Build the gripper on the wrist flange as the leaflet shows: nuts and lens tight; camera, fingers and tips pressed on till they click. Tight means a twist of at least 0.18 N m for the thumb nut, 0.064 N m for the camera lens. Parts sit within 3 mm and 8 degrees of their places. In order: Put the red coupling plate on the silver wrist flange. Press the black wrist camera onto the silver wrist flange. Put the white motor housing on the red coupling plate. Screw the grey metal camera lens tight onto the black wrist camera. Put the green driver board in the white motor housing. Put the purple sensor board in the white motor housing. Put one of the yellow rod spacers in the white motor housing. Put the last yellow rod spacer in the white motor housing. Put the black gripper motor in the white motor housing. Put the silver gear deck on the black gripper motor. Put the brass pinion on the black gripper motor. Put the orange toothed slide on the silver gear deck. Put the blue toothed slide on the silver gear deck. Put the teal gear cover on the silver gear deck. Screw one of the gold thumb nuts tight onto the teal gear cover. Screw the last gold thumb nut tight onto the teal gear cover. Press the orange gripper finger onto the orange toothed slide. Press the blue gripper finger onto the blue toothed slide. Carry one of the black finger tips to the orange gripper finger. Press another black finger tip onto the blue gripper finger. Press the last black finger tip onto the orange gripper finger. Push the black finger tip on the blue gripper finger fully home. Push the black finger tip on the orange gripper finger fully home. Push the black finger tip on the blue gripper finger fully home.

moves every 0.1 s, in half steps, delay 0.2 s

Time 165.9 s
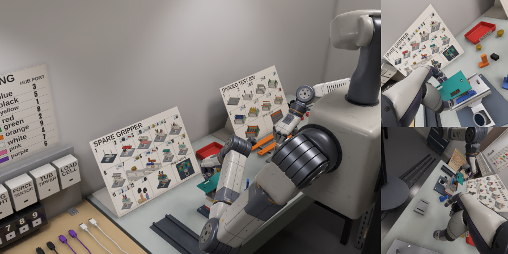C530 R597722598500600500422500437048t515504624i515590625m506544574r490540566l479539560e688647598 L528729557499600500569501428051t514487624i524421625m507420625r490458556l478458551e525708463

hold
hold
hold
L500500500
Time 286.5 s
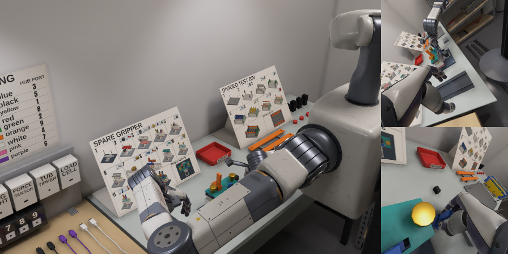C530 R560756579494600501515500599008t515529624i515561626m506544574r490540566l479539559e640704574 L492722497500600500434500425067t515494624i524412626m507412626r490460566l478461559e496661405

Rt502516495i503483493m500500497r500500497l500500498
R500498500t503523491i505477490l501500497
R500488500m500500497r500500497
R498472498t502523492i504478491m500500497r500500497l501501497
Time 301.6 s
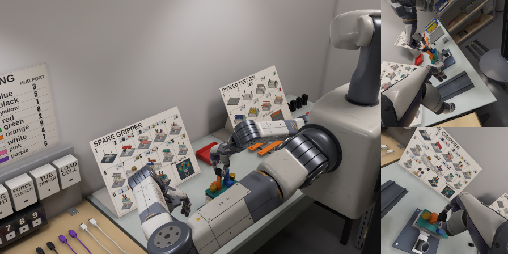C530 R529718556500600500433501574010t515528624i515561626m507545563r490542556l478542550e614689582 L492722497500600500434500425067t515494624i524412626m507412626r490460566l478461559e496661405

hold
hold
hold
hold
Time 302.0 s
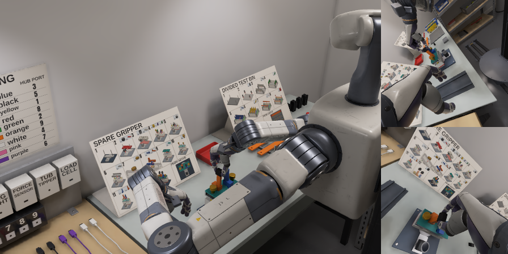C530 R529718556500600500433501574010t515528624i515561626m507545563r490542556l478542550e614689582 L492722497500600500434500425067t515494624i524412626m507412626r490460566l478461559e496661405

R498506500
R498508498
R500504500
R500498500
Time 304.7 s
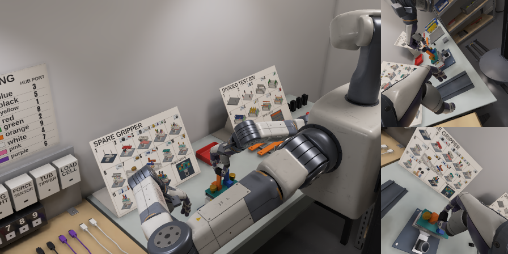C530 R529719556500600500433501574009t515529624i516560625m507545563r490542556l478542550e614689582 L492722497500600500434500425067t515494624i524412626m507412626r490460566l478461559e496661405

R500502500
R500506500
R500508500
R500508500
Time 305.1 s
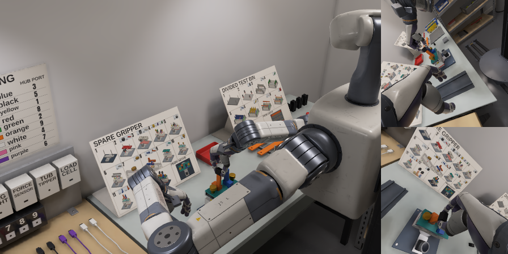C530 R529719556500600500433501574008t515529624i516560625m507545563r490542556l478542550e614689582 L492722497500600500434500425067t515494624i524412626m507412626r490460566l478461559e496661405

hold
hold
hold
hold
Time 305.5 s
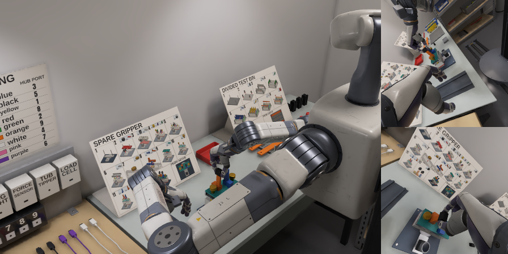C530 R529720556500600500433500574008t515529624i516560625m507545563r490542556l478542550e614689582 L492722497500600500434500425067t515494624i524412626m507412626r490460566l478461559e496661405

hold
hold
hold
hold
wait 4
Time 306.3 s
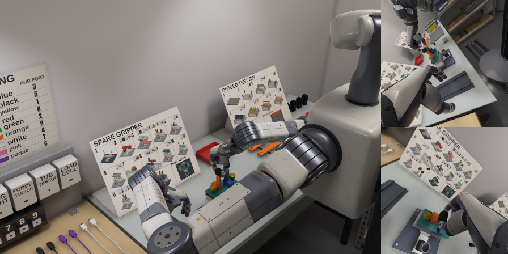C530 R529720556500600500433500574008t515530624i516559625m507545563r490542556l478542550e614689582 L492722497500600500434500425067t515494624i524412626m507412626r490460566l478461559e496661405

hold
hold
hold
hold
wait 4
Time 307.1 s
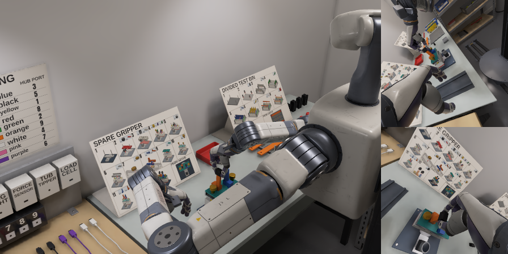C530 R529720556500600500433500574008t515530624i516559625m507545563r490542556l478542550e614689582 L492722497500600500434500425067t515494624i524412626m507412626r490460566l478461559e496661405

hold
hold
hold
hold
hold
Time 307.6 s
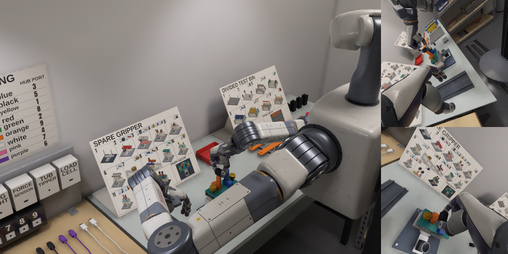C530 R529720556500600500433500574008t515530624i516559625m507545563r490542556l478542550e614689582 L492722497500600500434500425067t515494624i524412626m507412626r490460566l478461559e496661405

hold
hold
hold
Rt505534485i506469484r500501500
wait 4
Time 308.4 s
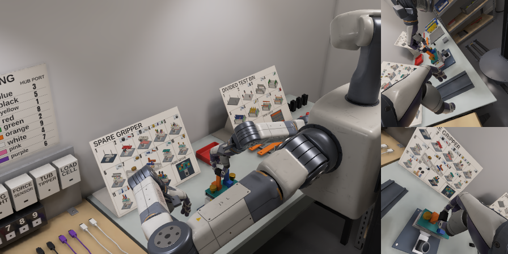C530 R529720556500600500433500574007t515530624i516560625m507545563r490543556l478542550e614689582 L492722497500600500434500425067t515494624i524412626m507412626r490460566l478461559e496661405

Rt503519494i503481493
Rt500502500i500498500
Rt500498500i500502500
Rt500496500i499504500
R500502500t500492499i499509499m500500502r500499502l500499501
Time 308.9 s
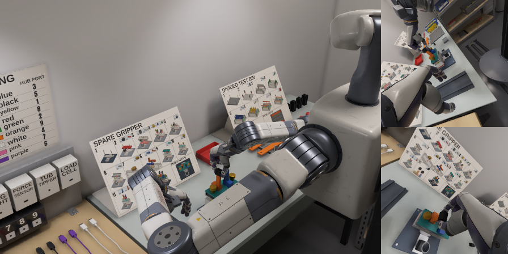C530 R529720556500600500433500574010t515528624i516561626m507545563r490543556l478542550e614689582 L492722497500600500434500425067t515494624i524412626m507412626r490460566l478461559e496661405

Rt500489500i499513499m500500504r500497503l500498505
Rt500493500i500510499m499500506r500498506l500499504
Rt500498501i500505500m499500506r500499504l501498504
Rm499500506r500500503l501499504
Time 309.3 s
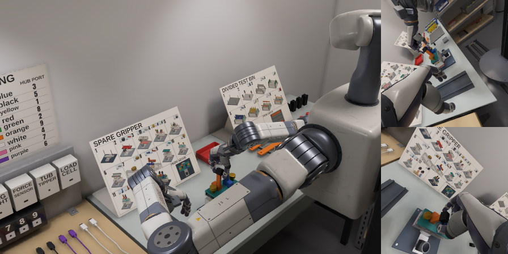C530 R529720556501600500433501574024t515519624i515572625m507544566r490541558l478540553e614690582 L492722497500600500434500425067t515494624i524412626m507412626r490460566l478461559e496661405

Rt500502500i500499500m500499505r500500502l501499504
R500496500r500500502l500501503
R500486500r500500502l500500502
R500474502m500500501r500500502l500500501e492486510
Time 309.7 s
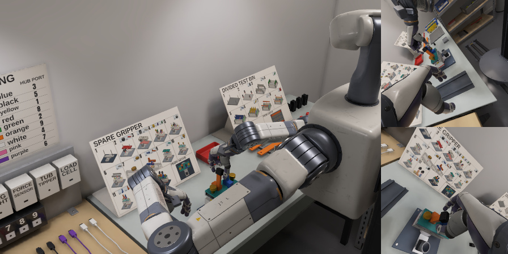C530 R529720556500600500433501574025t515519624i516574625m506544573r490541563l479539558e614690582 L492722497500600500434500425067t515494624i524412626m507412626r490460566l478461559e496661405

R498466502r500500502
R492468510r500500502
R481478517
R477490525500498500500
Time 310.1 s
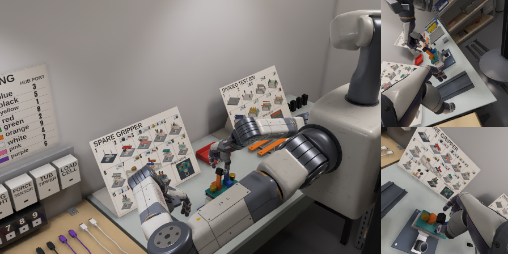C530 R529715556500600500433500574024t515520624i516574625m506543574r490540565l479539559e613688583 L492722497500600500434500425067t515494624i524412626m507412626r490460566l478461559e496661405

R479500521
R487506516
R494510508
R498512502
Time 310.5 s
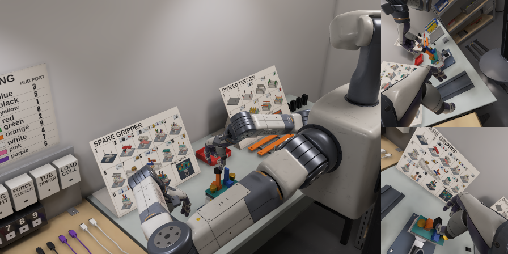C530 R525713560501600500432501574024t515520624i516574625m506543574r490540566l479539559e611686584 L492722497500600500434500425067t515494624i524412626m507412626r490460566l478461559e496661405

R500516500
R500516500
R500516500
R500516500
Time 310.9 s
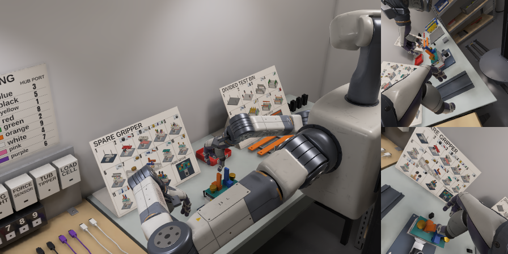C530 R525716561500600500432501574024t515520624i516574625m506543574r490540566l479539559e612686584 L492722497500600500434500425067t515494624i524412626m507412626r490460566l478461559e496661405

R500516500
R500514500
hold
hold
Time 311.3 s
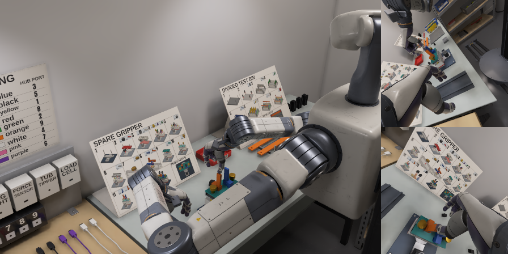C530 R524718560500600499432500574024t515520624i516574625m506543574r490540566l479539559e612687583 L492722497500600500434500425067t515494624i524412626m507412626r490460566l478461559e496661405

R500514502502500500500t500500501
hold
hold
R502506502
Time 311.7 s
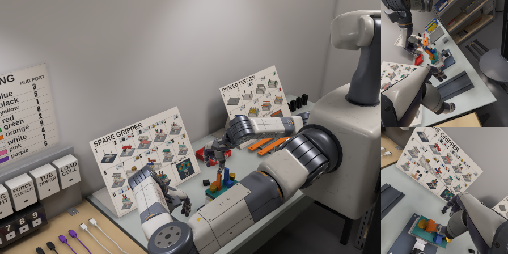C530 R524718560500600499432501574024t515520624i516574625m506543574r490540566l479539559e612687583 L492722497500600500434500425067t515494624i524412626m507412626r490460566l478461559e496661405

R502496502t500499500
R500480502t500499500
R500464502e492482510
R510458508500492502500
R525468521500480500500
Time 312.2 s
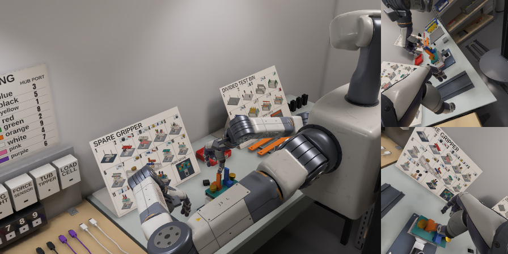C530 R525717561501600500432501574024t515520624i516574625m506543574r490540566l479539559e612687584 L492722498500600500434500425067t515494624i524412626m507412626r490460566l478461559e496661405

R549502546500460500500
R570534566500444500500
R589560583500430500500
R595566587498424500500
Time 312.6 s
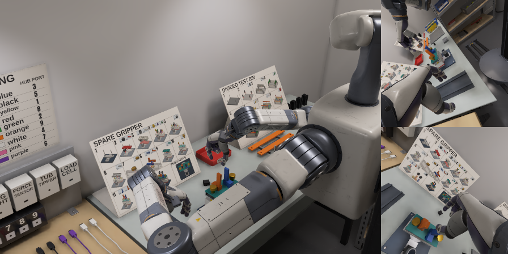C530 R528711564500600500424500565024t515519624i516574625m506543574r490540566l479539559e618683589 L492722497500600500434500425067t515494624i524412626m507412626r490460566l478461559e496661405

R599570587498420500500e661440543
R597568585498422500500
R589564581498428502500e601428525
R580558577498436502500
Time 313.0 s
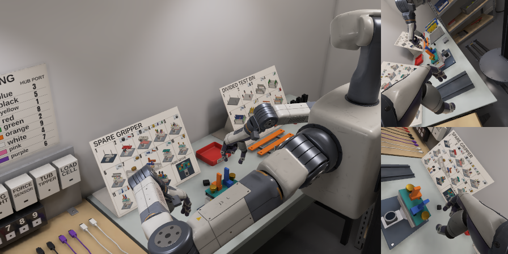C530 R546723580501600500403501523024t515519624i516574625m506543574r490540566l479539559e648677599 L492722498500600500434500425067t515494624i524412626m507412626r490460566l478461559e496661405

R574552572498440502500
R572552570500442500500
R570550568500442500500
R576556570500438500500
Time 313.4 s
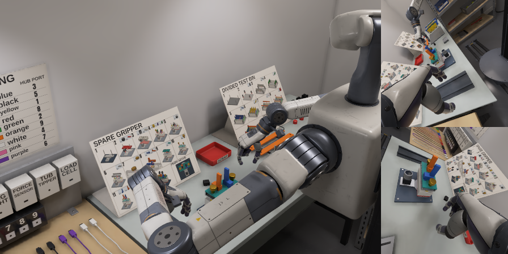C530 R562734594501600500402501479024t515519624i516574625m506543574r490540566l479539559e664666602 L492722497500600500434500425067t515494624i524412626m507412626r490460566l478461559e496661405

R582560575498432500500
R576556568498436502500
R558544554500448502500
R535528533500468500500
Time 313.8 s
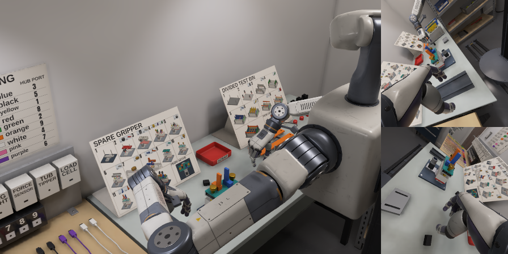C530 R576745608501600500418501442024t515519624i516574625m506543574r490540566l479539559e666667601 L492722497500600500434500425067t515494624i524412626m507412626r490460566l478461559e496661405

R516516515
hold
hold
hold
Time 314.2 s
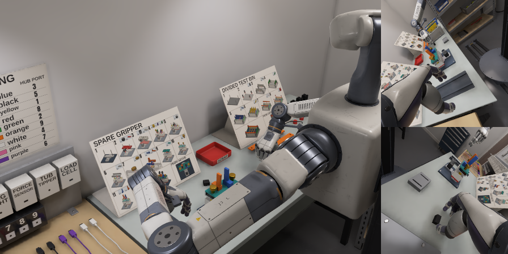C530 R585751615500600499435499424024t515519624i516574625m506543574r490540566l479539559e663671601 L492722497500600500434500425067t515494624i524412626m507412626r490460566l478461559e496661405

hold
hold
R500512500
R500522500
R500532500
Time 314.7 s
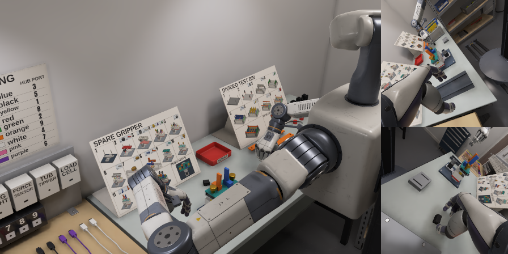C530 R585751615500600500435500424024t515519624i516574625m506543574r490540566l479539559e662671601 L492722497500600500434500425067t515494624i524412626m507412626r490460566l478461559e496661405

R498532500
R498526500
R500516500
hold
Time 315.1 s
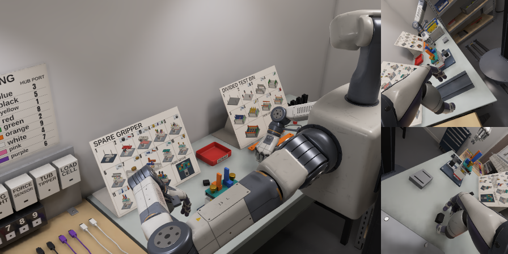C530 R585756615500600500435500424024t515519624i516574625m506543574r490540566l479539559e661673600 L492722497500600500434500425067t515494624i524412626m507412626r490460566l478461559e496661405

R500502500
hold
hold
hold
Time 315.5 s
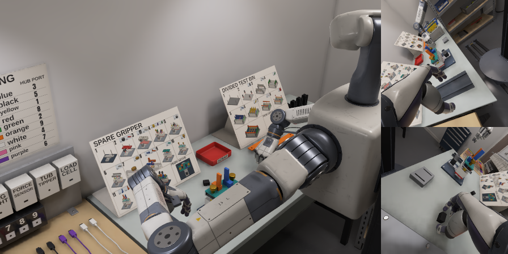C530 R585758615500600500435500424024t515519624i516574625m506543574r490540566l479539559e660674599 L492722497500600500434500425067t515494624i524412626m507412626r490460566l478461559e496661405

Rt500505500i499496500
hold
Rt500505500
Rt500504500i500496500
Rt500504500i500496500
Rt500504500i500496500
